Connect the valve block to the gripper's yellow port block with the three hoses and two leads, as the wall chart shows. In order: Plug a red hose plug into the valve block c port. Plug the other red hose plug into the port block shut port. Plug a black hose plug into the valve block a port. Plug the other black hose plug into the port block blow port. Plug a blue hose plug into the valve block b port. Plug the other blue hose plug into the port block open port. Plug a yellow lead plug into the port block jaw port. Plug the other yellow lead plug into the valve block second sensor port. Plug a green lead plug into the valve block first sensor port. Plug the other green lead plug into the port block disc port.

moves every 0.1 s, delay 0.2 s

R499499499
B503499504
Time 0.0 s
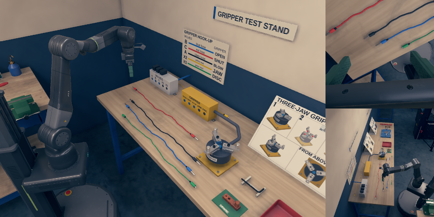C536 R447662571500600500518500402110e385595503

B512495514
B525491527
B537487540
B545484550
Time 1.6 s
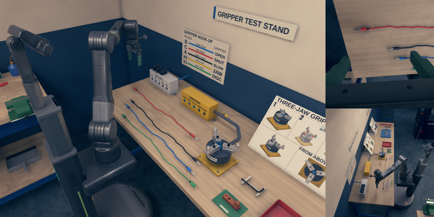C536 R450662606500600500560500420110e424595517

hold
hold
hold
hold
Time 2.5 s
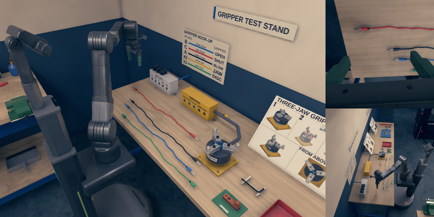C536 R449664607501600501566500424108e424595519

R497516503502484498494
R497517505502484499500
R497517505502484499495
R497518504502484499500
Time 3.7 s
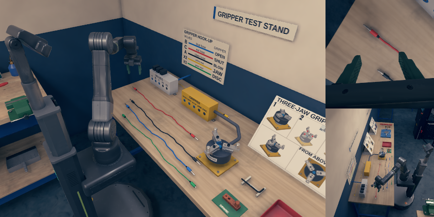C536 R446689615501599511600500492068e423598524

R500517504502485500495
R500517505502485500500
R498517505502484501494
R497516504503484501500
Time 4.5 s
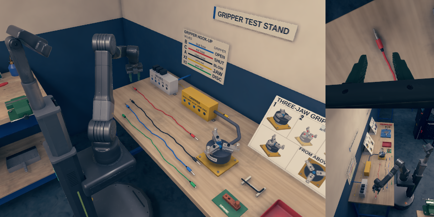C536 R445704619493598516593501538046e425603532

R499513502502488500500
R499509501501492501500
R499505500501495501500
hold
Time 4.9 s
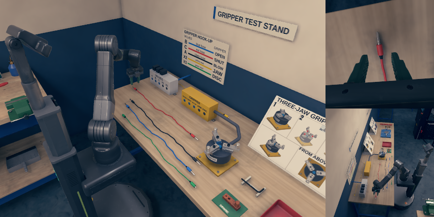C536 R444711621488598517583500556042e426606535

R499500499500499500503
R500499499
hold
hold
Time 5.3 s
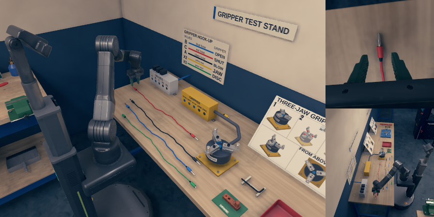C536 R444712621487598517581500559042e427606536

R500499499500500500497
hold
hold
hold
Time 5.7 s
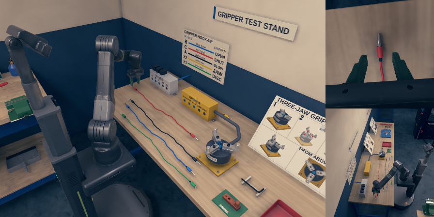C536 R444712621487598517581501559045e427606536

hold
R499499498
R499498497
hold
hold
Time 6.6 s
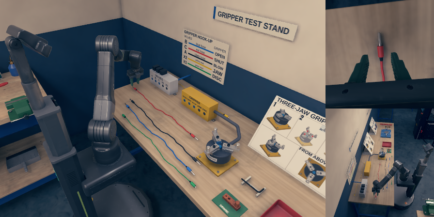C536 R444712621487598516581501559040e427606536

R500518501501500500487
R500517500
R499513499500500500486
R499509498
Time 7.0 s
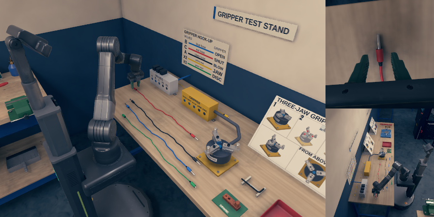C536 R444720622487598517581500559027e427609540

R499506498
hold
hold
R500499499501500500474
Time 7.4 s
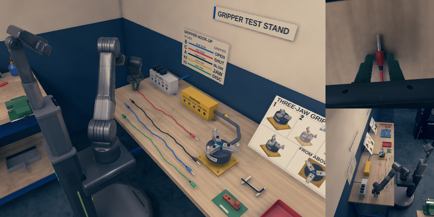C536 R444723622487598516581501559026e427610541

hold
hold
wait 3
R501493499500503500500
R504486498500506500500
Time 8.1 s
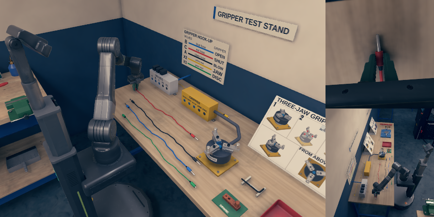C536 R444723622487598517581500559013e427610541

R506482497500510500500
R508483496500513500500
R509487497500514500500
R509493496500515500500
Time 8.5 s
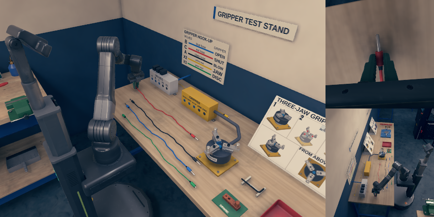C536 R446718621489598518587500549013e427607537

R509496496500515500500
R509495495500515500500
R510496495500515499500
R510496495500515499500
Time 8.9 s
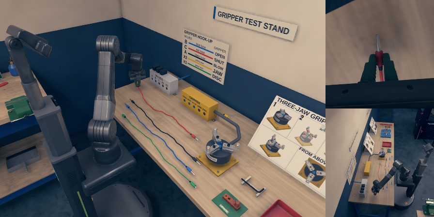C536 R450715620494598520596501527013e428605535

R509497495500515500500
R509497494500515500500
R510498495500515500500
R511498496500514500500
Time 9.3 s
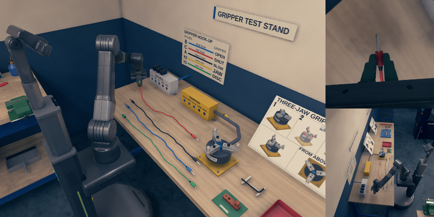C536 R455713618500598521600500501013e428604533

R511498496500514500500
R510498496500515500500
R510498496500515500500
R510498496500515500500
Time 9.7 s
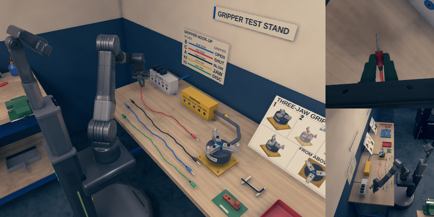C536 R459713617504598520598500482013e429604533

R510498496500515500500
R511498497500515500500
R511499497500515500500
R511499497500515500500
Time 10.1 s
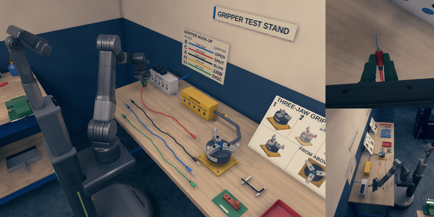C536 R464713616508598519591500459013e430604533

R511499498500515499500
R512500499500515499500
R514501500500514500500
R515501501500514500500
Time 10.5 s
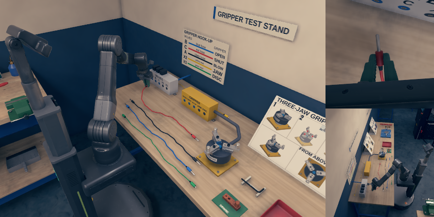C536 R469713615513598516579500439013e431605534

R513500501500513500500
R510500500501511500500
R507500500501508500500
R505499500500505500500
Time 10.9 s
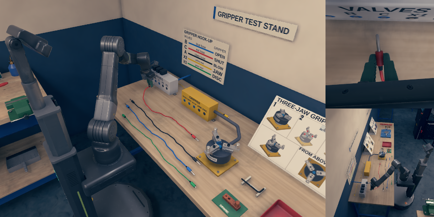C536 R475713616515598513565500424013e434607536

hold
R501499498500501500500
R500499498
hold
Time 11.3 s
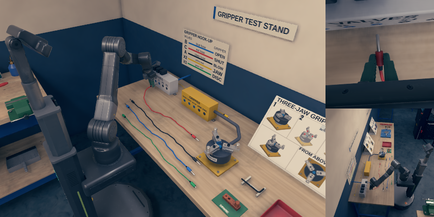C536 R477714616516598512560500420013e434608537

hold
R500500500
R501500501
R503500501
R505499502
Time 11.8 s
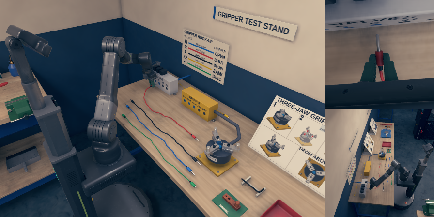C536 R477714617516598512560500420013e434608538

R505499503
R505499503
R505499502
R504499502
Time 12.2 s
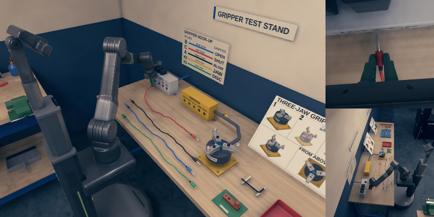C536 R479714618516598512560500420013e436610539

R503498502
R503498502
R502499501
R501499501
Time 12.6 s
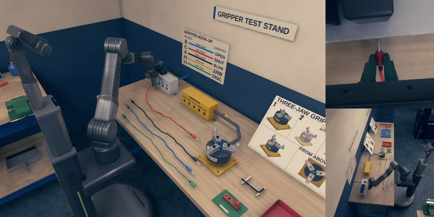C536 R481714620516598512559500420013e437611540

hold
hold
hold
R501499500
R502499501
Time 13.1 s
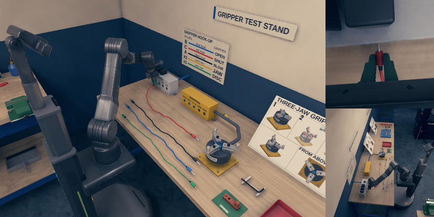C536 R481714620516598512559500419013e437611540

R504500503
R506500504
R507500505
R506500504
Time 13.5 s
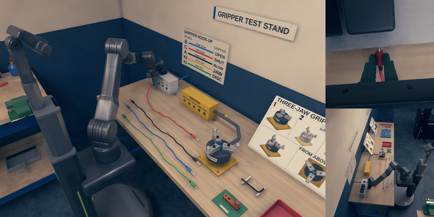C536 R483714621517598512559500419013e438612541

R506500504
R507500505
R506500505
R505500504
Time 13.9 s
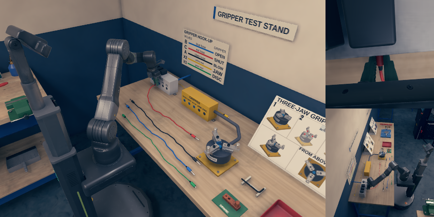C536 R485714622516598512559500419013e439613543

hold
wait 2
R503500502
hold
R503500502
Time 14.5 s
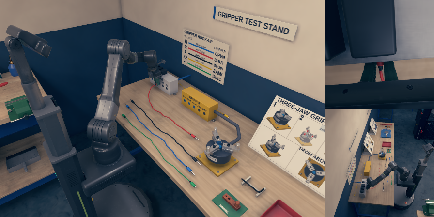C536 R486714623516598512559500419013e439614543

hold
hold
R503500502
R504500502
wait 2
R502500501
R501500500
R499500498
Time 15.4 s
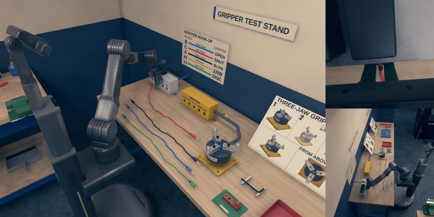C536 R486714623516598512559500420013e439614543

R498500497
hold
hold
R499499497500500500516
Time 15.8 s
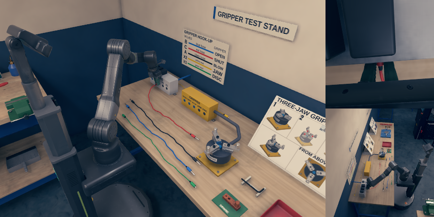C536 R486714623517598513560500420013e439613543

hold
hold
hold
hold
hold
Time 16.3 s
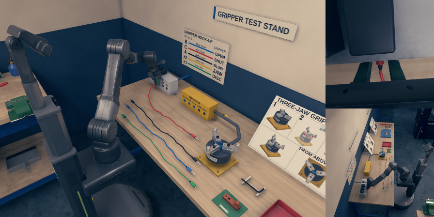C536 R485714623517598513560500420029e439613542

R499496498
R496490497
R494485496
R495483495
R497486496
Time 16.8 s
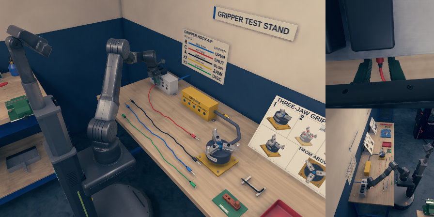C536 R484711622517598513560500420029e438611540

hold
R500498498
hold
hold
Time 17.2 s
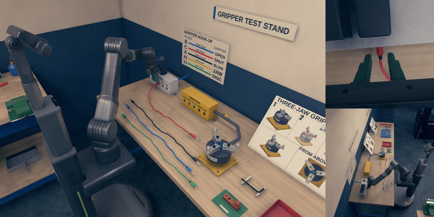C536 R483707621517598513560500420029e437610539

R499496489500503500504
R498492477500506500505
R499488465500509500500
R500486457500512500500
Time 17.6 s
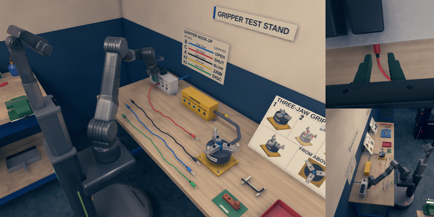C536 R483705615518598512554500416034e436607535

R503487453500513500500
R506490452500514500500
R512495453500515500500
R517499454499515500505
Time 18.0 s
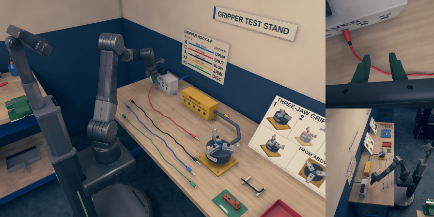C536 R485700594520598508536501407034e434598521

R518499455499516501500
R518497456500516500500
R519498456500516500500
R520499456499516500500
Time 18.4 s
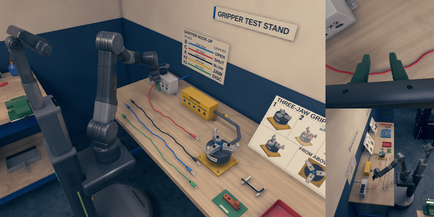C536 R492700577520598504515501401039e436593511

R522501456499516500500
R523502456500516500500
R523502456500516500500
R523502456499516499503
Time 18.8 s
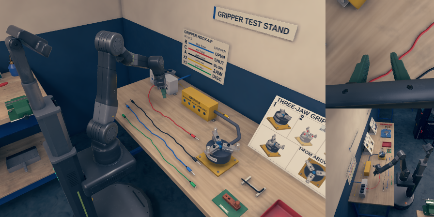C536 R503701555520598498487501401039e438591503

R524502457499516499500
R524501459500516500500
R524501459500515500494
R524502459499515500500
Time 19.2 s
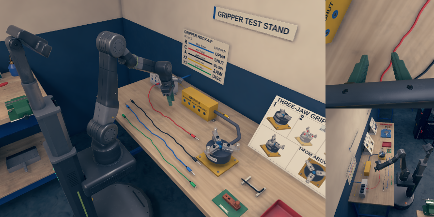C536 R513701539519598494466501406042e442590498

R523503458499515500500
R522503457499514499500
R522503457500513499500
R521505458500513500500
